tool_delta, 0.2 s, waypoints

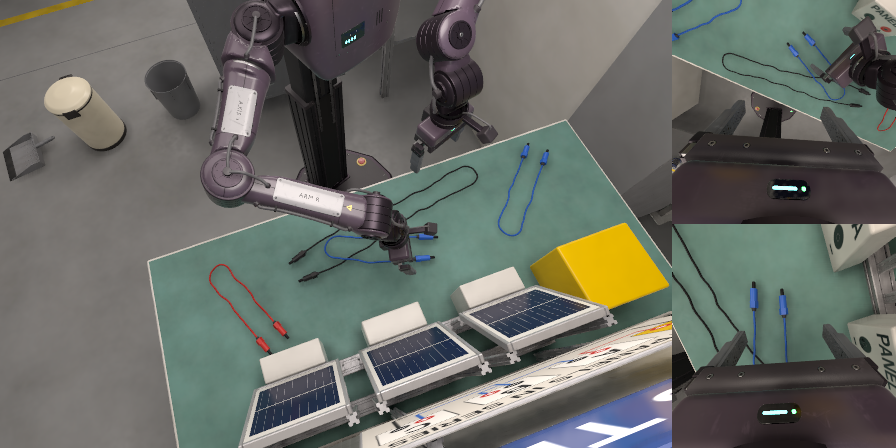R 132 982 328, 34 94 5, 8 2 -100, 110. L 174 743 473, 0 100 0, -76 0 -64, 110. Base. Camera 1092, -5 92 38, 100 6 0

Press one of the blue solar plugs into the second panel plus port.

R503501503499500496500 L500500500500500500500
